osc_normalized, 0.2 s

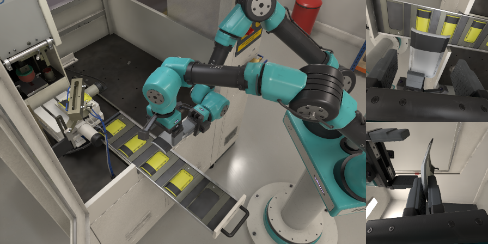R 660 -30 315, 77 62 13, 16 0 -99, 8. L 720 1 364, 0 0 -100, 62 -78 0, 88. Camera 761 580 1098, -11 -63 -77, -99 17 0

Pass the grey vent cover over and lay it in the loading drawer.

[0.000, 0.000, 0.000, 0.000, 0.000, 0.000, 0.86, -0.004, -0.005, -0.010, 0.000, 0.000, 0.000, -0.84]
